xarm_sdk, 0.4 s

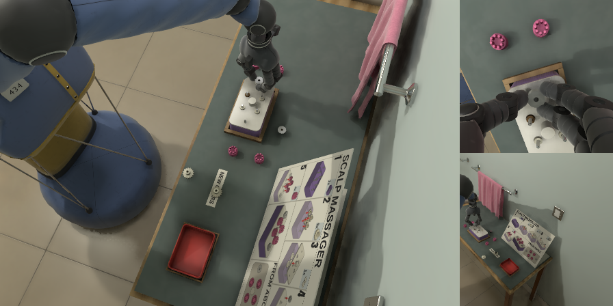R 659 329 94, 1 1 -100, 98 -18 0, 12, tips 0 -22 176, 15 13 178, -15 11 178. Camera 942 -239 1114, -23 30 -93, 87 48 -5
arm.set_servo_cartesian([659.1, 328.9, 93.6, 179.7, -0.4, 79.4])
arm.set_gripper_position(64)
arm.move_thumb(0.0, -21.6, 176.1)
arm.move_index(15.2, 13.4, 178.3)
arm.move_middle(-15.2, 11.4, 177.6)

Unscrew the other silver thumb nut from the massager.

arm.set_servo_cartesian([659.2, 328.6, 97.8, 179.7, -0.4, 79.4])
arm.set_gripper_position(0)
arm.move_thumb(0.0, -17.1, 174.9)
arm.move_index(15.2, 8.5, 176.3)
arm.move_middle(-15.2, 8.3, 176.5)
